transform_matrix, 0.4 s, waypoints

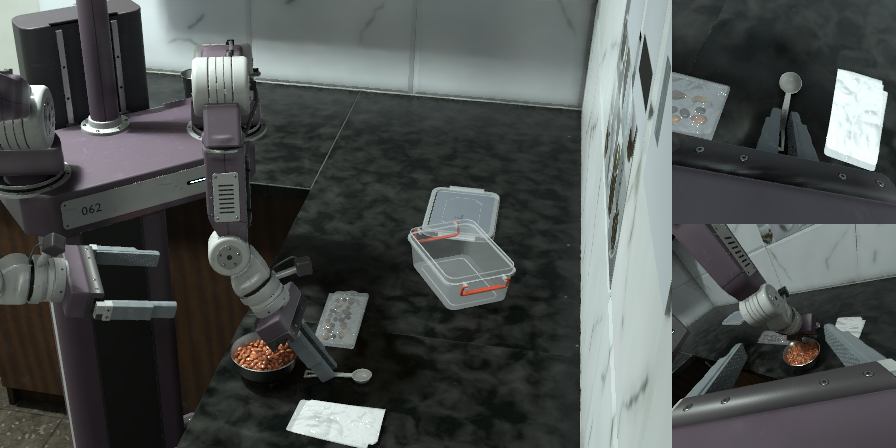R 386 -101 211, 17 95 -27, 96 -22 -15, 110. L 484 135 17, 39 44 -81, 74 -67 0, 13. Camera 1590 -568 1036, -73 47 -49, 54 84 1
right matrix: 0.201 0.965 0.169 0.386 0.238 -0.216 0.947 -0.101 0.950 -0.150 -0.273 0.211; gripper: 0.110
left matrix: 0.540 0.744 0.395 0.484 0.600 -0.669 0.439 0.135 0.591 0.000 -0.807 0.017; gripper: 0.013

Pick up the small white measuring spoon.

right matrix: 0.200 0.965 0.169 0.386 0.240 -0.216 0.947 -0.101 0.950 -0.149 -0.274 0.211
left matrix: 0.543 0.744 0.390 0.484 0.602 -0.669 0.436 0.136 0.585 -0.002 -0.811 0.013; gripper: 0.006
